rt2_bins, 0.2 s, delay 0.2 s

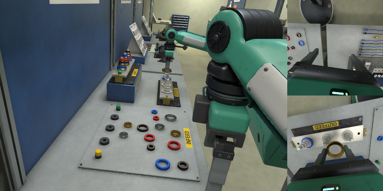R 517 -582 163, 0 1 -100, -16 99 1, 59. L 319 387 293, 0 -1 -100, 0 100 -1, 110. Camera 380 703 537, 19 -90 -40, -97 -24 7

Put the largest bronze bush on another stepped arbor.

0 128 121 120 128 128 128 142 128 128 128 128 128 128 0
